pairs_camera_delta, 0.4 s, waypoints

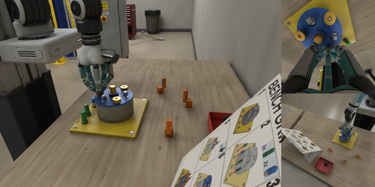R -145 -23 661, 4 89 46, -100 1 6, 13, tips 0 -14 147, 16 -3 148, 8 11 146, -9 14 148, -15 -6 148. Base. Camera 392, -4 -89 -46

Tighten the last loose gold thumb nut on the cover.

position x=+0 y=+0 z=+0 rotation rx=-1.7 ry=-42.2 rz=-21.7 grip=-2 thumb thumb_x=+0 thumb_y=+0 thumb_z=+0 index index_x=-2 index_y=-1 index_z=-1 middle middle_x=+0 middle_y=+1 middle_z=+0 ring ring_x=+1 ring_y=-3 ring_z=-2 little little_x=+1 little_y=+1 little_z=-1 | base forward=+0 left=+0 turn_left=+0.0
